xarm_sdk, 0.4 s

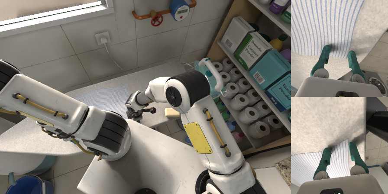R 244 194 895, 0 1 -100, -71 -70 -1, 46. L 27 433 895, 0 1 -100, -72 -70 -1, 45. Camera -2 28 1682, 43 20 -88, 42 -91 0
right.set_servo_cartesian([243.8, 193.9, 895.2, -179.5, 0.1, -45.6])
right.set_gripper_position(537)
left.set_servo_cartesian([27.2, 433.4, 895.3, -179.6, 0.1, -45.8])
left.set_gripper_position(528)

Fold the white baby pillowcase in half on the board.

right.set_servo_cartesian([251.3, 202.1, 893.0, -180.2, -0.1, -45.9])
right.set_gripper_position(302)
left.set_servo_cartesian([35.3, 442.7, 892.6, -180.0, -0.2, -45.8])
left.set_gripper_position(298)
